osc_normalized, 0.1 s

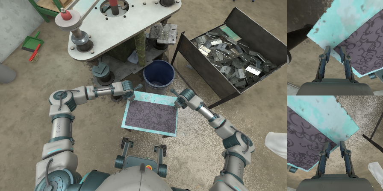R 555 -189 507, 0 -1 -100, 72 -70 1, 29. L 548 156 507, 1 0 -100, -70 -71 -1, 29. Base. Head 10 69. Camera 279 10 1351, 35 6 -93, 17 -98 0

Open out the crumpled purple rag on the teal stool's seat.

[-0.011, 0.010, -0.001, -0.010, -0.002, 0.014, 0.57, -0.007, -0.003, -0.003, 0.000, 0.000, 0.000, 0.57, 0.000, 0.000, 0.000, 0.000, 0.000]
